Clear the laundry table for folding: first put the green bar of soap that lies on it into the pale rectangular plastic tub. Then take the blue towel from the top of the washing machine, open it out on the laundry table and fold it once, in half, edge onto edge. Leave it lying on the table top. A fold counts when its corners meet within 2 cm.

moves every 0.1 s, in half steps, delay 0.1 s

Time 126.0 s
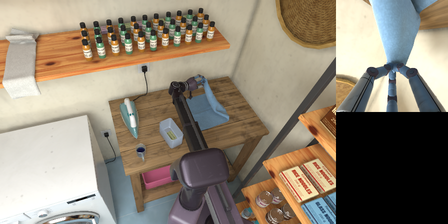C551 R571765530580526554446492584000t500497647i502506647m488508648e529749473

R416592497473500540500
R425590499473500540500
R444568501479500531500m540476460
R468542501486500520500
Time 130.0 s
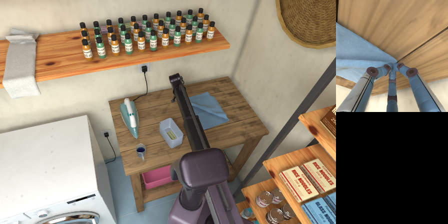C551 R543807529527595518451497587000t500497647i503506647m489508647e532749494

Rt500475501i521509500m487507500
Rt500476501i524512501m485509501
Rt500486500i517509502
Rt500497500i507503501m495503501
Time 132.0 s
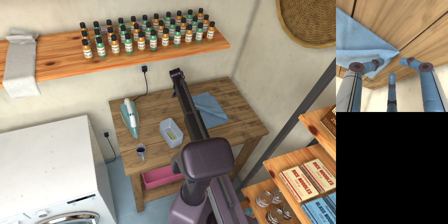C551 R543796529527595518451497587041t500472647i525514646m475514646e532738494

hold
hold
R521502504499498503500t500495500i504502500m496502500
R542504507496498505500t500489500i509505500m491505500
R576508512492496510500t500488500i511506500m489506500
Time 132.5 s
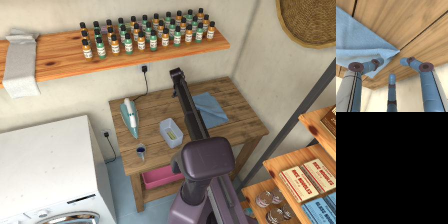C551 R544796529527595518451497587045t500469647i526515646m474515646e532738494

R600510518488494512500
R620510523488494515500
R628510525489492516500
R630508524487492517500
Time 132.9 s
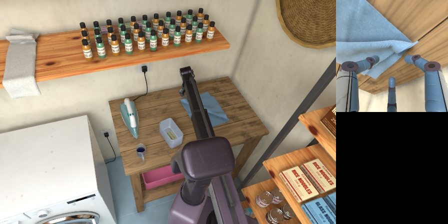C551 R558798532520597513449499586066t500459647i536520646m464521646e546738498

R631508523487492517500
R631506523487492517500
R632506525487494517500
R632504525487492517500
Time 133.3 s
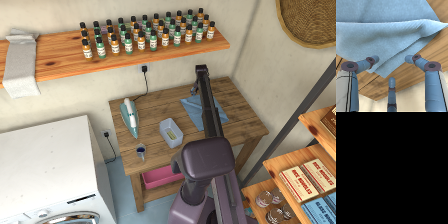C551 R578799536511599508445500584066t500459647i536520646m464521646e568738505

R630504524489492516500
R614502522491494515500
R590500517491496512500
R558500511
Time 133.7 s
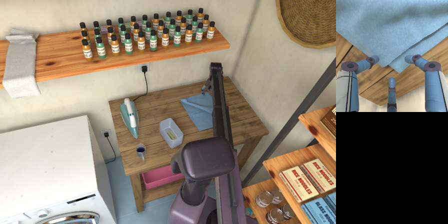C551 R596800539502600502442500582066t500459647i536520646m464521646e590738512

hold
hold
hold
hold
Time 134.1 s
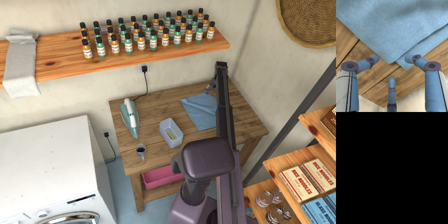C551 R601799540500600500442500581066t500459647i536520646m464521646e598738515

hold
R502500499499506503500
R502500499497512507500
R503498498495524510500
R503498498491532515500
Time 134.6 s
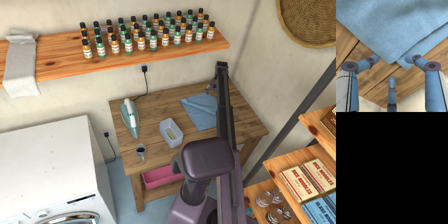C551 R602799540497600499446500584066t500459647i536520646m464521646e600738516

R503496498489538516500
R503496498487542517500
R503494498484542517500
R505494497484542517500
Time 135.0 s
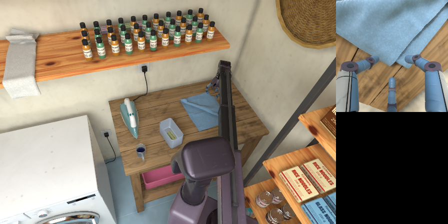C551 R602799540490599495462501592066t500459647i536520646m464521646e604738517

R505492497483542518500
R505490497482542516500
R505488497482542516500
R505488497481540514500
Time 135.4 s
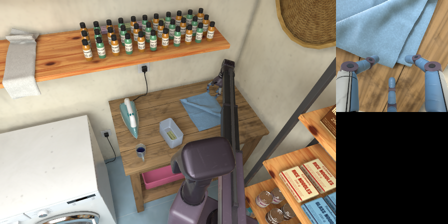C551 R602798539479597489482507598066t500459647i536520646m464521646e610738520

R505488497482536513500
R503490498485528509500
R503494498490518506500
hold
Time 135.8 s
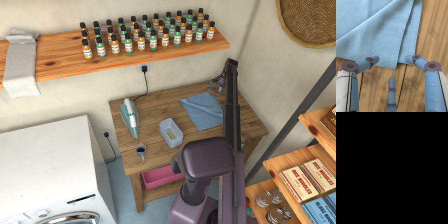C551 R603796538471595485500515599066t500459647i536520646m464521646e615738523

hold
R500500500
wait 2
Rt500519500i488494501
Rt500516502i491495503
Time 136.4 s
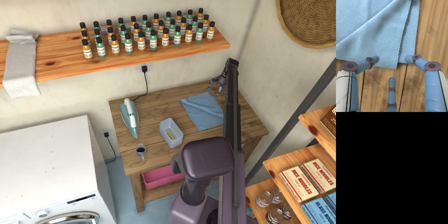C551 R603796538470594485502517599066t500459647i536520646m464521646e616738523

Rt500517501i490495502
Rt500514499i488493500
Ri486492498
Rt500507499i487492498
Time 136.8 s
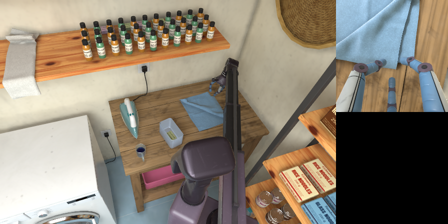C551 R603796538470594485502517599044t500479648i525514649m464521646e616738523

hold
hold
hold
hold
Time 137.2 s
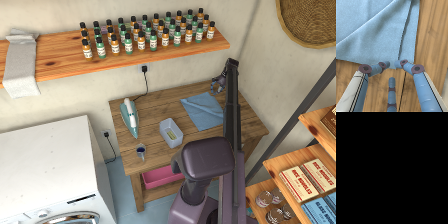C551 R603796538470594485502517599030t500486647i512507647m464521646e616738523

R500504500
R500518500e500520500
R500538500e500536500
R500554500e500552500
R500562500e500562500
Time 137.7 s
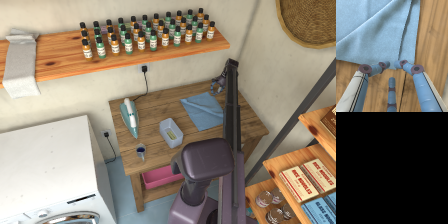C551 R603798538470594485502517599030t500486647i512507647m464521646e616740523

R500558500e500558500
R500540500e500542500
R500522500
hold
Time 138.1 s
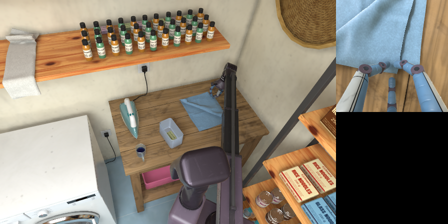C551 R603806538470594485502517599030t500486647i512507647m464521646e616748523

hold
hold
Rm513493500
Rm509495503
Rm509495503
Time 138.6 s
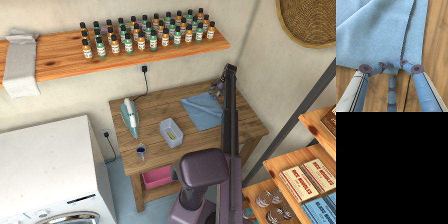C551 R603807538470594485502517599028t500486647i512507647m466520647e616749523

Rm510494501
Rm513492499
Rm514492498
Rm514492496
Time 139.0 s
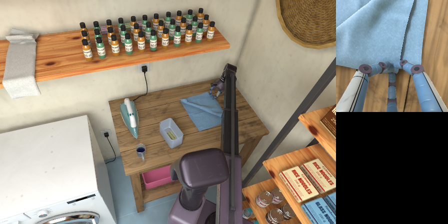C551 R603807538470594485502517599016t500486647i512507647m481511649e616749523

Rm513493496
hold
hold
hold
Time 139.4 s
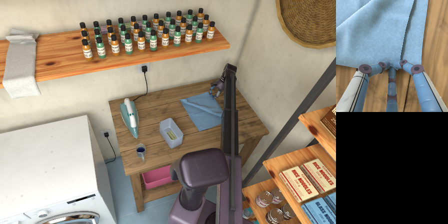C551 R603807538470594485502517599008t500486647i512506647m493504646e616749523

Rt500503500i496499500m501499501
Rt500505500i494498500m503498501
Rt500506500
Rt500506500i493497499m505497500
Rt500507499i492496498m507496498
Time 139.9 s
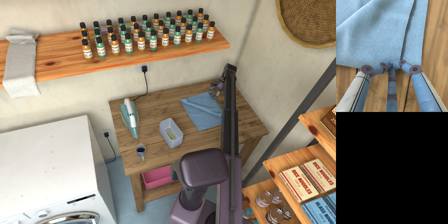C551 R603807538470594485502517599005t500489647i511505648m493504648e616749523

Rt500508499i491496498m507496498
Rt500507499i492497498m504498498
Rt500508496i486494493m514493493
Rt500521486i470484477m531483476
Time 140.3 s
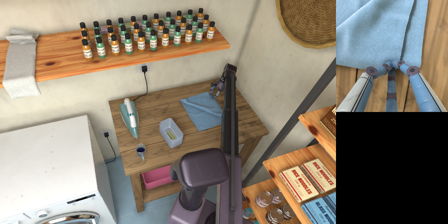C551 R603807538470594485502517599000t500496648i509504650m492503650e616749523

Rt500531476i459477459m543477458
R501496497500500507500t500532473i457477453m546476450
R500492496499498514500
R499484491503498524500t500529476m545475451
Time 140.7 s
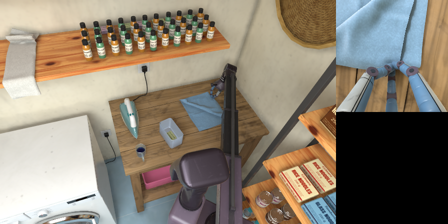C551 R602807538469594485502517599000t500500645i507503649m493503650e617749523

R498478485506496529500
R494474478511496533500
R492474472515494533500
R488476470521494530500
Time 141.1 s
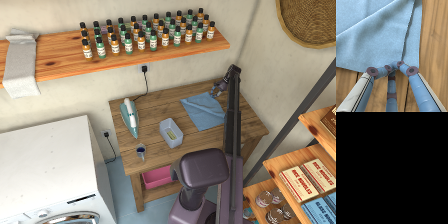C551 R602804536456589487498514599000t500500645i507503649m493503650e623749521

R488478470522494524500
R493486476517496516500
hold
R497496495
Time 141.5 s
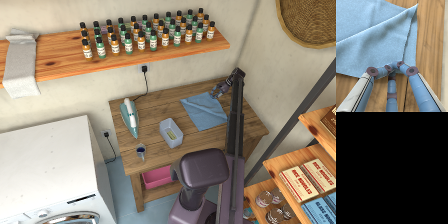C551 R600801532445584494494504600000t500500644i507504649m494505649e627749512

Ri458475454
R500498500501500502500
hold
hold
hold
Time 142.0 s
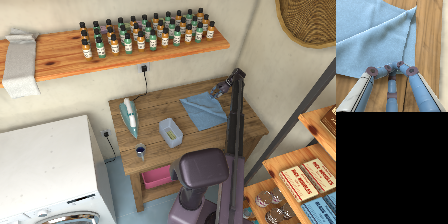C551 R600800532445583495494502600000t500500644i506505649m494505649e627749511

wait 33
R494496487509498504500
R490492473520496509500
R483488457532494511500
R480484444541492510500
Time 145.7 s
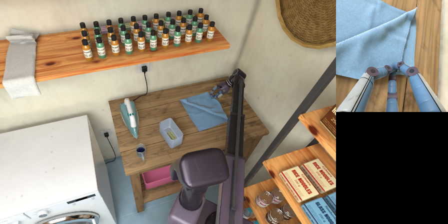C551 R599800531443582497493499600000t500500644i506505649m494505649e628749508

R475484440548490506500
R475484436550490502500
R475488436552490496500
R472490435550490490500
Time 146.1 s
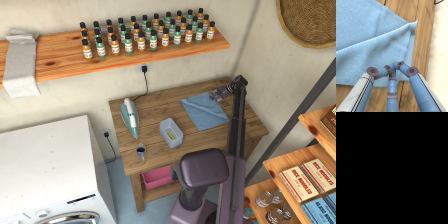C551 R596798523440579512489476596000t500500644i506505649m494505649e626749491

R472492435550490486500t500499501i493495496m507495495
R470494436550490481500
R473496437546490476500
R473498437544490473500t500502499i489494494m510494493
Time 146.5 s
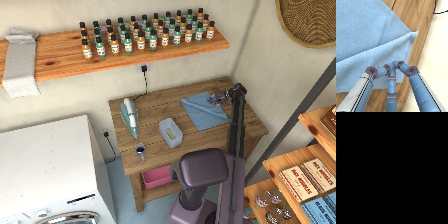C551 R591796512444576532480450585000t500498646i509504649m492505650e618749466

R471498438542490469500t500505497i485492491m514492491
R470500436538488467500t500507496i483491489m517490489
R469500437536488464500t500512493i477487484m523487484
R471502438532488460500t500515491i473485480m527485480
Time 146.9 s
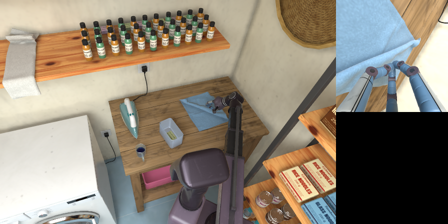C551 R588796505452576544469438572000t500498645i508504649m492505649e611749453

R471504438529488456500t500515490i473485479m527484479
R471504441527488456500t500513492i475485481m525485481
R471506441523488453500t500514492i474484480m526484480
R471506441517486452500t500515490i472483477m528482477
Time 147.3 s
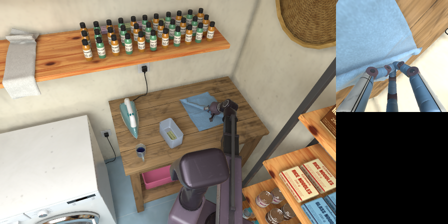C551 R584797495465577554451436560000t500500644i507505649m493505649e600749438

R471508441514486449500t500514491i474484479m526483479
R472510442509486450500t500512492i476485481m524485481
R472512442505486450500t500514491i473483478m527483478
R473512444500486451500t500515490i472483477m528482477
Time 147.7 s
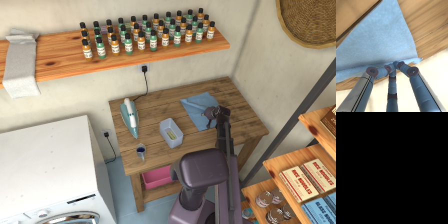C551 R580798487481579559432446550000t500500644i507505649m493505649e589749426

R471514445495484449500t500517488i470482474m530481474
R472516447489484451500t500517489i470482475m529481475
R473520448483482454500t500518488i469481473m531481473
R475520452478482457500t500518487i468480472m531480472
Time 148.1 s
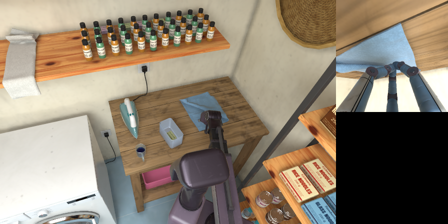C551 R576800478498582557417467545000t500500644i507505649m493505649e577749418

R479520459475484464500t500517488i469481473m531481473
R483518468478486471500t500518487m531480472
R489514478482490483500t500519487i467480470m533479470
Rt500519486
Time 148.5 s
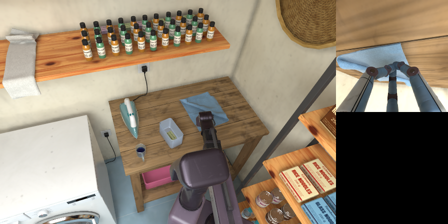C551 R573803471510587548409489539000t500500644i507505649m494506649e568749417

R497504495495498496500t500519487
hold
R500500500i467479470
Ri468480471m532479471
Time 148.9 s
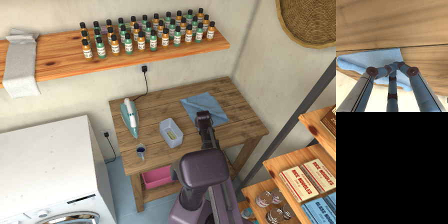C551 R572804470513589544407495537000t500500644i506506649m494506649e566749418

Rt500518487
hold
Rt500519487m532479470
Rt500519486i467479469m533479469
Ri467479470m533479470
Ri467479469m533479469
Rt500520486i466479468m534478468
hold
hold
Rt500519486i467479469m533479469
Ri467479470
Ri467479469
Rt500520486i466479468m534478468
hold
hold
Rt500519486i467479469m533479469
hold
hold
Rt500520486i466478468m534478468
Rt500520485i466478467m534478467
Rt500520486i466479468m533478468
hold
Rm534478468
Rm533478469
Rt500519486i467479469m533479469
hold
Rt500520486i466479468m533478468
Rt500520485i466478467m534478467
Rt500520486i466478468m534478468
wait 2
Rt500519486i467479469m533479469
hold
Ri466479469
Rt500520485i466478467m534478467
hold
Ri465478467
R500496500t500521485i465478466m535478466
R500482500e500482500
R500464500t500520485i466478467m534478467e500464500
R500444500t500520486i466478468m534478468e501450497
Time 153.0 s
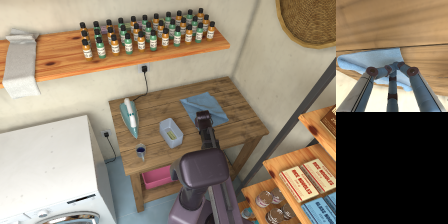C551 R572803470513589544407495538000t500501643i506506649m494506649e566748418

R500434500t500520485i465478467m534478467e500440496
R500432500i466478467e501436497
R500442500e501442502
Ri465478466m534477466e501460502
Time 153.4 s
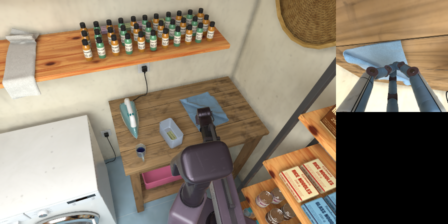C551 R572794470513589545407495538000t500501643i506506649m494506649e566738417

R500480500t500521485m535477466
hold
Rt500520485i465478467m534478467
Rt500520486i466478468m534478468
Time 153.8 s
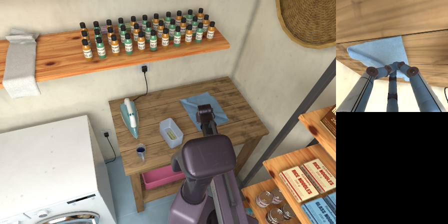C551 R572790470513589544407495538000t500501643i506506649m494506649e566736418

Ri466478467m534478467
hold
Rt500519486i466479468m533478468
hold
Rt500520486i466478468m534478468
Rt500521485i465478466m535478466
R501500502t500520485i466478467m534478467
R508504516496504505500t500507494i477485480m522485480
R519510538491508508500t500477503i507502496m492502496
R533518569482516516500t500459504i531516499m469516499
R545522597475522520500t500456504i535521500m467519500
R552524616469526526500t500468501i530518501m470517501
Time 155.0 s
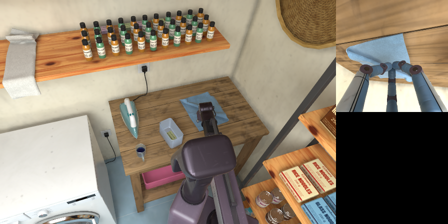C551 R574792474512591541409493541015t500482646i513507646m487507646e569736424

R557524624466528525500
R559520628465530526500m493504499
R559516628464530525500
R561512629462530523500
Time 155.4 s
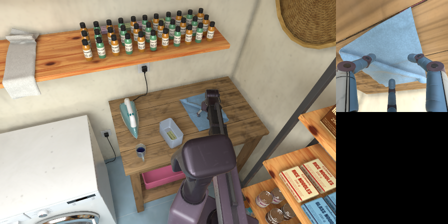C551 R582795491504597524417490555081t500451647i542524647m458524647e579736451

R561508629463530520500
R559504630462532519500
R558500629462532519500
R559496628461532517500
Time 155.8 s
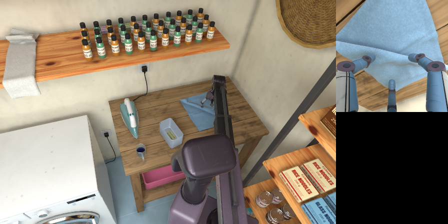C551 R590797510495600505428493569083t500450647i543525647m457525647e591736482

R558490626460530515500
R552488611465526512500
R542488592470522509500
R528490560480514505500
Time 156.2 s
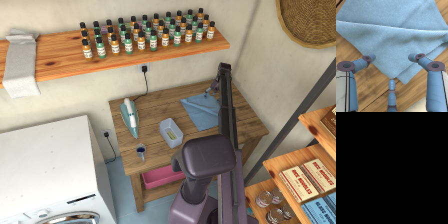C551 R598796528486598486440503580083t500450647i543525647m457525647e604736512

hold
hold
R502500503
hold
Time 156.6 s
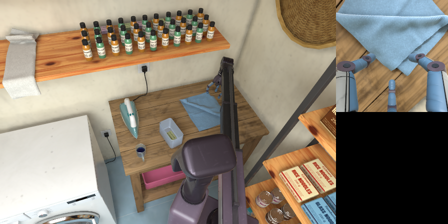C551 R602795536483596479445509583083t500450647i543525647m457525647e609736524

hold
Rt500520500i484491500
Rt500518503i489494503
Rt500518502i490494503
Rt500519499i489493501
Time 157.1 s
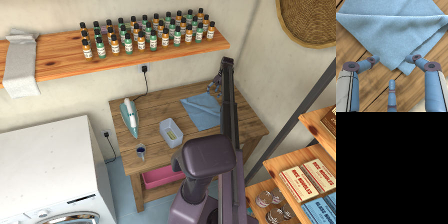C551 R602795536483596479445509583067t500464648i534520648m457525647e609736524

Rt500519497i486492499
Ri485491498
Rt500506499i487492497
Ri491495498
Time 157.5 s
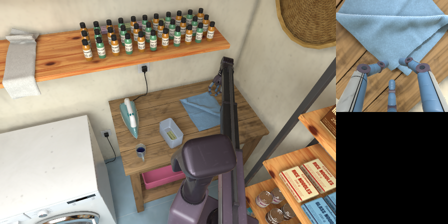C551 R602795536483596479445509583041t500486646i519511648m457525647e609736524

hold
hold
hold
R500506500
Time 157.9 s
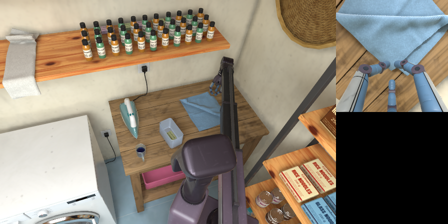C551 R602795536483596479445509583035t500486647i512507647m457525647e609736524

R500518500e502518499
R500538500e502536499
R500554500e501552497
R500564500e501560497
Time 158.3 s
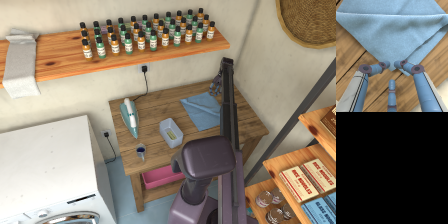C551 R602797536483596479445509583035t500486647i512507647m457525647e609738524

R500562500e502562499
R500550500e502550499
hold
hold
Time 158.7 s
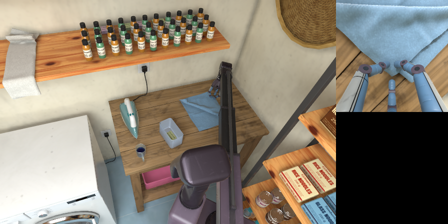C551 R602806536483596479445509583035t500486647i512507647m457525647e609747524

hold
hold
Rm505497500
Rm513492502
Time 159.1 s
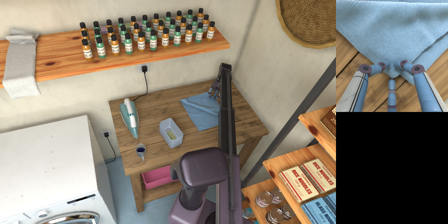C551 R602807536483596478445509583035t500486647i512507647m457525647e609748524

Rm509495504
Rm510494503
Rm512493501
Rm515492499
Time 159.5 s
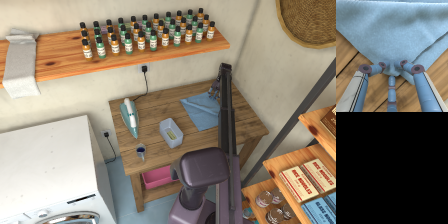C551 R602808536483596479445509583027t500486647i512507647m468518650e609748524

Rm515491498
Rm515491497
Rm515491496
Rm513493496
